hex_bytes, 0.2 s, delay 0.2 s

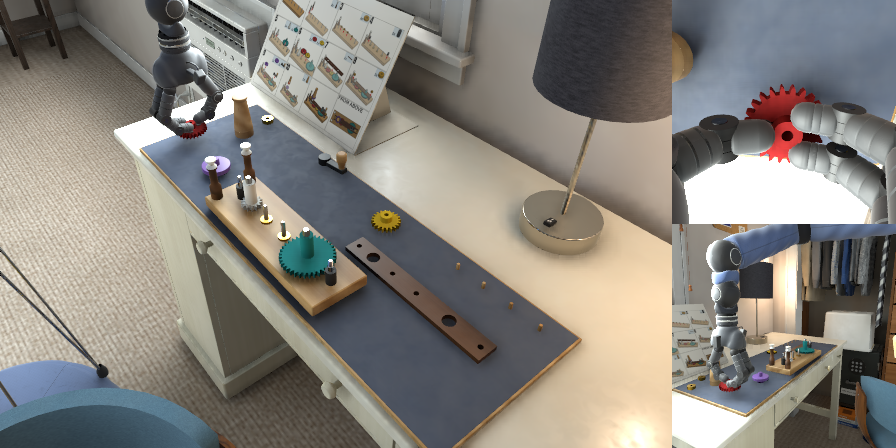R -318 651 1064, 0 100 0, -77 0 -63, 10, tips 0 -18 157, 15 14 160, -15 15 160. Base. Camera 701, -1 66 75, 100 1 0

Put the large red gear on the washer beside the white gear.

95D826696800800800FFF800800800800800800800800800800800800
